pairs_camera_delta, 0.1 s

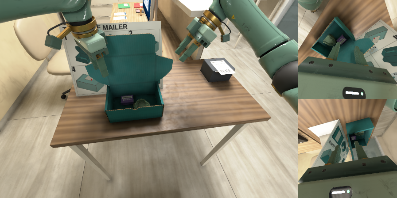R 122 -171 503, -57 61 55, 13 73 -67, 44. L -162 -100 438, 3 62 79, -67 -57 47, 44. Base. Head -8 48. Camera 461, 0 -67 -74

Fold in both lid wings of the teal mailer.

R: position x=-21 y=+14 z=+17 rotation rx=+0.6 ry=-0.4 rz=-0.2 | L: position x=-23 y=-11 z=-5 rotation rx=-1.5 ry=+7.4 rz=+10.2 | base forward=+0 left=+0 turn_left=+0.0 | head pan=+0.2 tilt=+0.0
